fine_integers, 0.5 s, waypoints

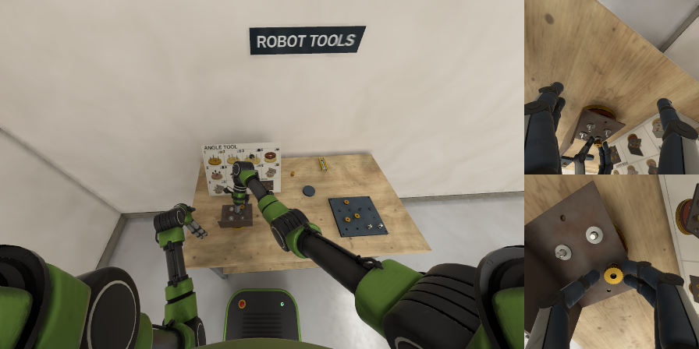R 535 105 74, 0 0 -100, 95 -30 0, 32, tips 0 -25 145, 12 24 147, -12 24 147. L 447 307 97, 13 -22 -97, 86 50 0, 126, tips 0 75 145, 12 -74 147, -12 -74 147. Base. Head 0 52. Camera 109 2 887, 62 0 -79, 0 -100 0
53493,10466,7440,25290,18598,-2,3212,0,-2519,14546,1151,2380,14669,-1151,2426,14663,44664,30670,9703,14473,25205,-1907,12610,0,7518,14543,1152,-7408,14653,-1152,-7407,14654,0,0,0,8,9009

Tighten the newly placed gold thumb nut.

53500,10478,7437,25301,18581,0,455,0,-1581,14544,1152,1483,14675,-1152,1513,14663,44674,30678,9700,14474,25205,-1906,12610,0,7519,14543,1152,-7410,14652,-1152,-7410,14652,0,2,2,-6,9005
